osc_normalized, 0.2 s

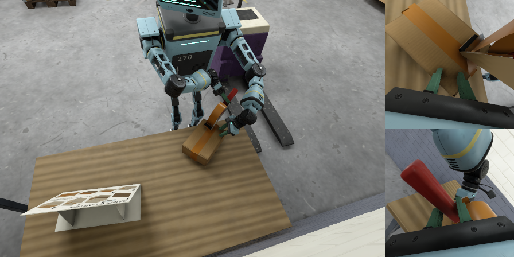R 413 144 217, 92 28 -27, 38 -46 80, 29. L 554 57 120, -19 -54 -82, -94 34 0, 35. Base. Camera 1065 -351 1115, -49 21 -84, 30 95 5

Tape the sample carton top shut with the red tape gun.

[0.069, -0.083, 0.084, 0.146, 0.120, -0.005, 1.00, 0.000, 0.000, 0.000, 0.000, 0.000, 0.000, 0.35, 0.000, 0.000, 0.000]
